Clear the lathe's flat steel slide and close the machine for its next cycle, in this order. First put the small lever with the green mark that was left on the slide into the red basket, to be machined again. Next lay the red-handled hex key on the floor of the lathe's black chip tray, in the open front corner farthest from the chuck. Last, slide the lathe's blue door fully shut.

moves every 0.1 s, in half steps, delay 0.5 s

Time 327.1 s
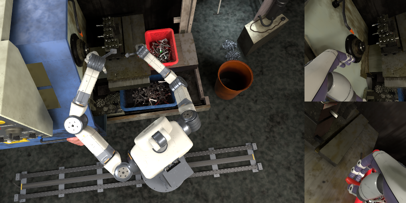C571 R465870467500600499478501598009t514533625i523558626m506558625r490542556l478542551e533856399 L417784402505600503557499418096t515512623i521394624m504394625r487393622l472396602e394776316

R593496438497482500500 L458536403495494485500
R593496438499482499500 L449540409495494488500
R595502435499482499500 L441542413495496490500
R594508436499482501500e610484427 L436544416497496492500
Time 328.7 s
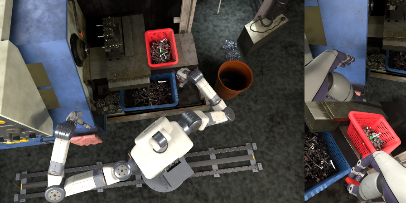C571 R540885423500600500440500580009t514533625i523558626m506558625r490542556l478542551e605865346 L392811328540591509562480424096t515512623i521394624m504394625r487393622l472396602e369805236

R547600504 L448576432507480501500e576498426
R543604503 L444578434506478502500e570500439
R534608504 L438574437507472507500
R524606503 L437568439508470509500
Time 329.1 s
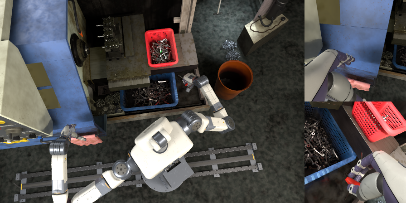C571 R552904423500600499440501580009t514533625i523558626m506558625r490542556l478542551e604869333 L380826313542590514566481428096t515512623i521394624m504394625r487393622l472396602e381809211

R517606502 L431564439506468511500
R510606501 L423556442506466514500
R501606501e460536515 L418550451506466514500e521502489
R499600501 L415546457508466515500e507510495
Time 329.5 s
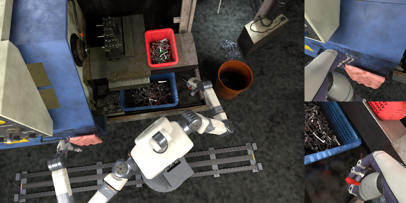C571 R562926424500600499440501580009t514533625i523558626m506558625r490542556l478542551e602871329 L369842299539589525575485436096t515512623i521394624m504394625r487393622l472396602e398809195

R499586501e461528519 L411542461508468518500
R499568501 L406538464510470519500e492510503
R500552497 L403534470510472519500
R501534501 L400528478511476521500
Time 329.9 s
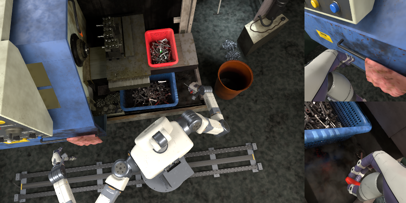C571 R566948424500600499440501580009t514533625i523558626m506558625r490542556l478542551e597876330 L354855287525590537589494454096t515512623i521394624m504394625r487393622l472396602e408807188

R501534499 L393528488514482523500
R499526499 L397530502518490524500
R499514499 L405534517524502521500
L424534529522512514500
